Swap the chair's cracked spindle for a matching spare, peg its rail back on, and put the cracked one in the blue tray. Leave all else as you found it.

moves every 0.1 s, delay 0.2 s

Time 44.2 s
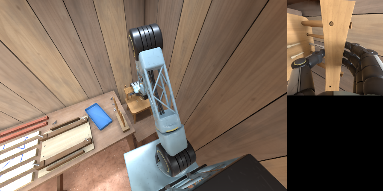C547 R479682440460554574475416548049t500460675i530532678m500532678r470532678e504535350

R512529481477500487500
R510528481478500487500
R508523484481500489500
R507519487484500491500
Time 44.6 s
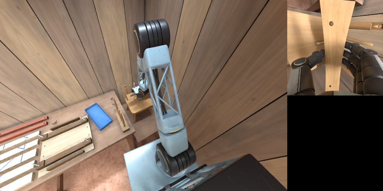C547 R484696431473582551462442572049t500460675i530532678m500532678r470532678e511533351

R506517489486500492500
R506521488485500492500
R507526486482500491500e534524532
R507527487482499491500
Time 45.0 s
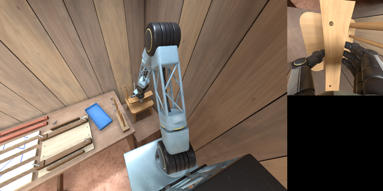C547 R487705425485594530456466583049t500460675i530532678m500532678r470532678e524538359

R504525489485499493500
R502521491490500495500
R502517494494500497500
R501514497497500499500
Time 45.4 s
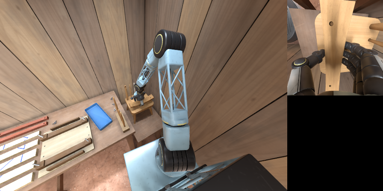C547 R490716419496600508453491588049t500460675i530532678m500532678r470532678e530548370

R500512499499500499500
R500511500
R499511500
R500508500500500500500
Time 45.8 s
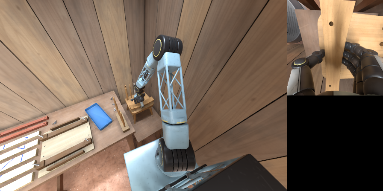C547 R490722418498600503453496588049t500460675i530532678m500532678r470532678e529553374

hold
hold
R500501500t500515497i500492498m500493498r500493498
Rt500502500i500499500m500499500r500499500
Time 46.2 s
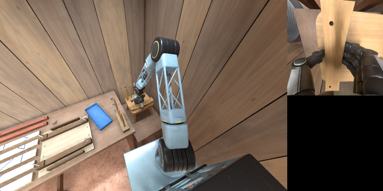C547 R491725418499600503453496588049t500460675i530532678m500532678r470532678e528554375

Rt500499500i500501500m500501500r500501500
hold
Rt500499500i500501500m500501500r500501500
Rt500499500
Rt500496500i500504500m500504500r500504500
Rt500492500i500510500m500510500r500511500
Rt500490500r500509500
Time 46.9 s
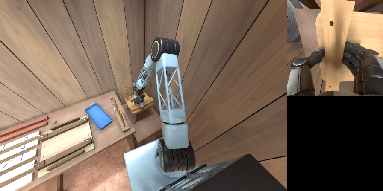C547 R491725418499600503453496588053t500458675i530535678m500534678r470534678e528554375

Rt500491501
Rt500492501
hold
R500497499t500499500
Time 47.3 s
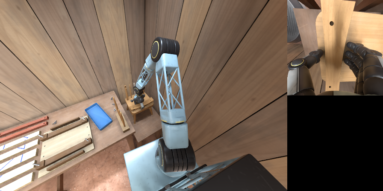C547 R491725418499600503453497588071t500449676i530544678m500544678r470543678e528554375

R500487499t500503500
R500476500501499501500t500502500i500497500m500497500r500497500
R499469503505496503500t500505500i500493500m500494500r500494500
R499469507510492505500t500508500i500490500m500490500r500491500
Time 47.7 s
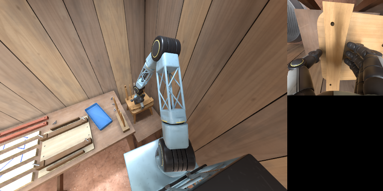C547 R491720418498600504452495588072t500448676i530544678m500544678r470543678e530550372

R498477509514488507500t500511500i500489500m500489500r500489500
R497485511516486508500t500512500i500488500m500488500r500488500
R497490511516487507500t500512500i500488500m500488500r500488500
R498491510516489506500t500512500i500494500m500495500r500496500
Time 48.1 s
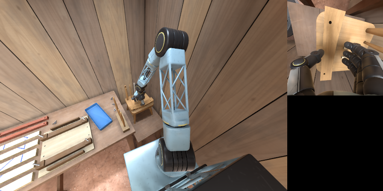C547 R490710422489598519442478579054t500456676i530534678m500534678r470534678e531542365

R497492509515490504500t500513500i500495500m500495500r500496500e458493484
R498493510515490503500t500503499i500497499e461497487
R498493510516490502500t500508497i500493498m500493498r500493498e464501491
R497493511518489501500t500502500i500499500m500499500r500498500e463504494
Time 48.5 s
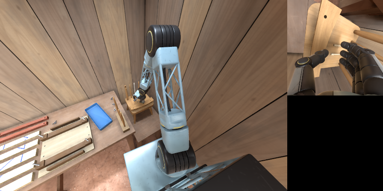C547 R488706427476589539432456558031t500470676i530524678m500525678r470525678e517537357

R496492511521489500500t500501500m500499500r500501500e461509497
R496492512523488499500t500508498i500497499m500496499r500497499e461514500
R497492513524488497500t500500501i500501500m500501500r500501500
R497493512524489496500t500500501m500501500
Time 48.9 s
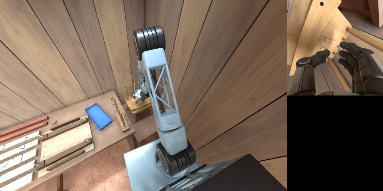C547 R487703431468577555425444535027t500472675i530522678m500522678r470523677e506539356

R497493512525490495500t500505499i500498500m500498500r500498500
R497493511525491493500t500500501i500502501m500502501r500501501
R497494511525492492500
R496494511525492491500t500498501
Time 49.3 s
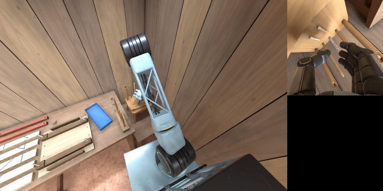C547 R485698438462555574417444498021t500476675i530521678m500521678r470522677e489550359

R497495511525493491500i500501500
R497495511525494491500
R497496511524494490500
R496497511524494490500
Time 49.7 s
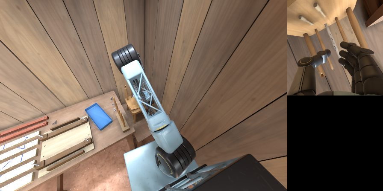C547 R484695442459535584412459475025t500474676i530523678m500523678r470523678e481559363

R496497510524495491500
R497497509522496491500
R498497508519497492500
R498498506514498495500
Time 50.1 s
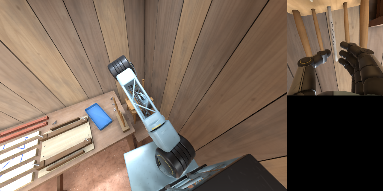C547 R482692447455510589411488456025t500474676i530523678m500523678r470523678e469579368

R499500504509499497500
R500501502505499498500
hold
hold
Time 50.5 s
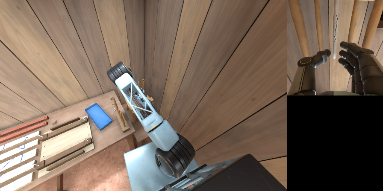C547 R482691449453500588412500453025t500474676i530523678m500523678r470523678e467586370

hold
hold
R497500507
R494499514
R494499515500499501500
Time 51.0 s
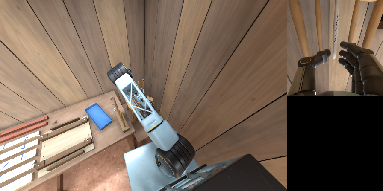C547 R482691449453500588412500453025t500474676i530523678m500523678r470523678e466587370

R495500512
R495500510
R495500509t500502500i500498500m500498500r500499500
R495500509t500501500i500499500m500499500r500499500
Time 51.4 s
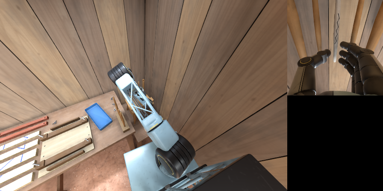C547 R480691455452499588412500452025t500474676i530523678m500523678r470523678e467587371

R496500509t500505498i500498499m500497499r500498499
R497500505t500501500i500499500m500498500r500499500
Rt500502500
Rt500506498i500497499m500497499r500497499
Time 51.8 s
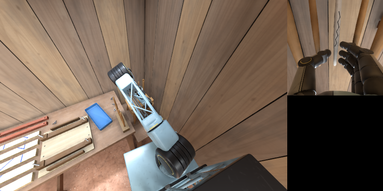C547 R477691459452499588412500452023t500476676i530522678m500522678r470522678e467587371

Rt500500501i500499500m500499500r500499500
Rt500503500i500496500m500496500r500496500
Rt500502502m500496501r500497501
Rt500504500i500496500m500495500r500496500
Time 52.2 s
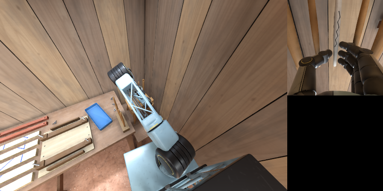C547 R477691459452499588412500452017t500479675i530520677m500519678r470520677e467587371

Rt500504500i500496500m500496500r500496500
Rt500502499i500499500m500498499r500499500
Rt500507497i500497499m500496498r500498499
Rt500512495i500495498m500494497r500496498
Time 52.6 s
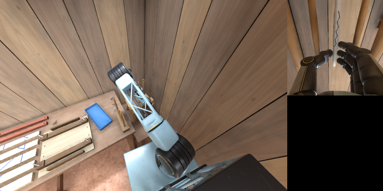C547 R477691459452499588412499452011t500481676i530517678m500516679r470516678e467587371

Rt500513494i500493497m500493497r500495497
Rt500513495m500492497r500495498
hold
hold
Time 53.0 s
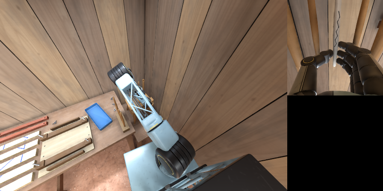C547 R477691459452499588412499452008t500483675i530516678m500515678r470515677e467587371

R500491500i500493498
R500482500
R500476499
R500476499
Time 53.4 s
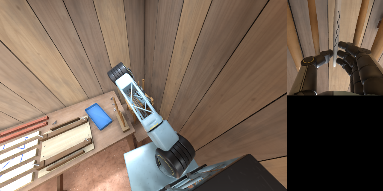C547 R477688459452499588412499452008t500483675i530516678m500515678r470515677e467584369

R500477500
R500481500
R500489500
hold
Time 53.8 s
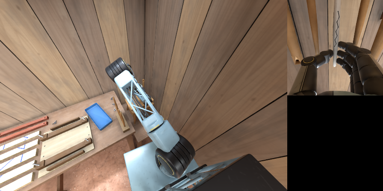C547 R477680459452499588412499452008t500483675i530516678m500515678r470515677e468577366

R500499501
hold
hold
hold
